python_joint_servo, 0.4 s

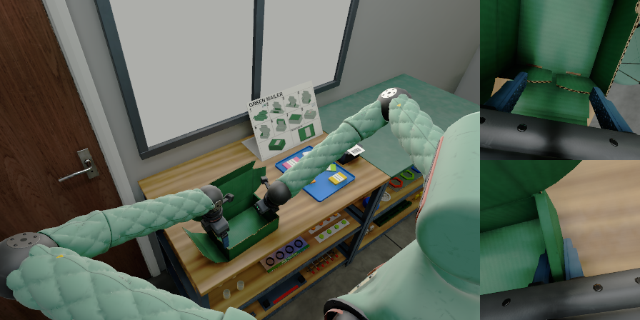R joints 90 40 -124 120 41 -61 97, 675 -132 24, 44 2 -90, 4 -100 0, 12. L joints 94 39 -118 118 82 -61 -9, 630 99 87, -1 -9 -100, -100 -4 2, 90. Torso joints 758. Base. Camera 50 389 1022, 62 -41 -66, -56 -83 0
right.servo_j([1.568, 0.691, -2.158, 2.095, 0.723, -1.070, 1.700])
right.gripper.move(0.012)
left.servo_j([1.648, 0.688, -2.057, 2.063, 1.435, -1.067, -0.149])
left.gripper.move(0.090)
torso.move(0.758)
base.move(0.000, 0.000, 0.000)

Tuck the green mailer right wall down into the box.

right.servo_j([1.541, 0.683, -2.161, 2.083, 0.674, -1.072, 1.728])
right.gripper.move(0.010)
left.servo_j([1.643, 0.685, -2.060, 2.059, 1.428, -1.062, -0.147])
torso.move(0.756)
